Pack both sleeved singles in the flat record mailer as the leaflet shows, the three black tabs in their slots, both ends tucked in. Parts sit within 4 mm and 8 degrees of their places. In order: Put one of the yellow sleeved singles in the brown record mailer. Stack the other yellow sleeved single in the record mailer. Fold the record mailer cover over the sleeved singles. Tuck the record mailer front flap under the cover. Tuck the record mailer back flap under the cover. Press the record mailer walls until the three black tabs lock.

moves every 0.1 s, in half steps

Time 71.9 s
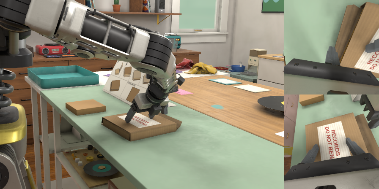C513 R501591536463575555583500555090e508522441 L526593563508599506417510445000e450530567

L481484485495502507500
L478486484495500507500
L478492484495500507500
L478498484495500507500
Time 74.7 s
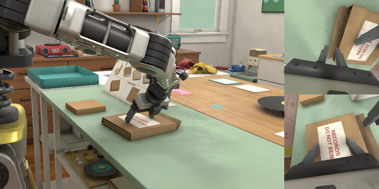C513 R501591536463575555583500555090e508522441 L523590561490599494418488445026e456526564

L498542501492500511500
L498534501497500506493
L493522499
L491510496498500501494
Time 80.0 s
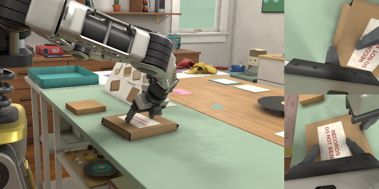C513 R501591536463575555583500555090e508522441 L520594559507600505418509444000e446531570

L508496507491502514500
L519500515494500510500
L519510515
L516516514
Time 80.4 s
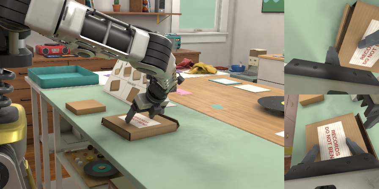C513 R501591536463575555583500555090e508522441 L523593561500600501417501444000e451529567

L511520508
L504522503
L493516495
L486506491498500501500
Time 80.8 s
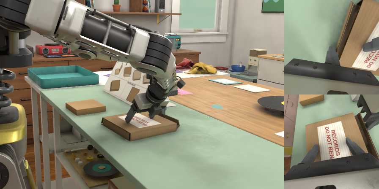C513 R501591536463575555583500555090e508522441 L523597561501600501417501444000e452530565

L484500490497500506500
L483502489493500513500
L480504488489500517500
L480506488487500518500
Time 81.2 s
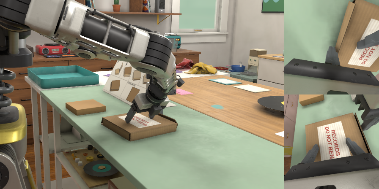C513 R501591536463575555583500555090e508522441 L520595560495600497417494444000e452530565

L481510490489500517500
L482508491491500514500
L490494498494500510500
L494480505496500505500
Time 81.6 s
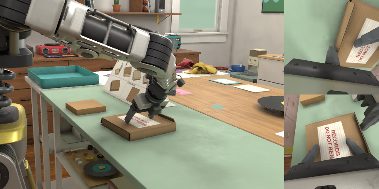C513 R501591536463575555583500556090e508522441 L519595559488599492418485444000e454529564

L478468505496500497500
L449464502496500493500e432500565
L422482502496500488500
L404496502496500484500
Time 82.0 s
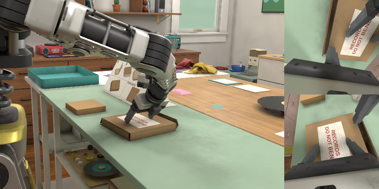C513 R501591536463575555583500556090e508522441 L509589560494599490417490445000e442529575

L395504502495498482500
L394514501496498484500
L406524501495500487500
L426536500495500491500
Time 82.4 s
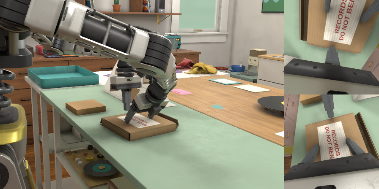C513 R501591536463575555583500556090e508522441 L488591559507599488417499444000e415529586

L446542501497500495500
L464538501
L479528502
hold
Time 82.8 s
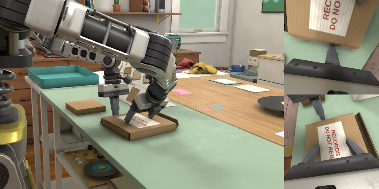C513 R501591536463575555583500556090e508522441 L479597559509599488417501444000e406528587

L499506503
hold
hold
R501528497 L498506496500498500500
R498524496 L496510493
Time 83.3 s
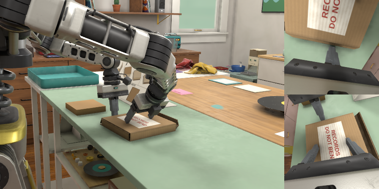C513 R501591536463575555583500556090e508522441 L478598559509599488417501444000e406528587

R497520499 L500510491
R496518500 L506506490
R495518503 L508502489
R493516504 L508500489
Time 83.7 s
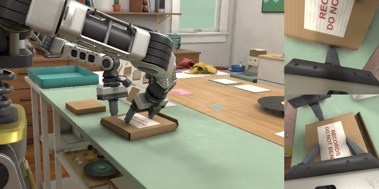C513 R501591536464576554583500556090e508521441 L478600558509599488418501443000e407529586

L508500489497500499500
L507496492497500499500
R495518503 L504480500499500498500
R494522501 L508462512502500495500
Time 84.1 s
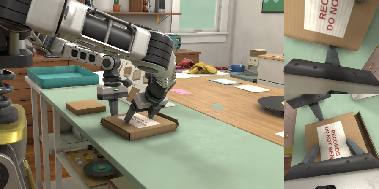C513 R501591536464576554583500555090e509521441 L478598557509599489418501443000e407529587

R495524498 L526450516508500489500
R495528498 L549454515514498488500
L572470512519498485500
L585488512524498481500
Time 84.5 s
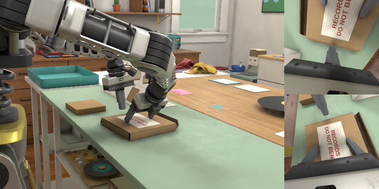C513 R501591536464575555583500555090e508521441 L488589560518598499419514443000e411528587

L590498512526498480500
L591502511526498480500
L591504511525498478500
L590504512524498481500e556514473
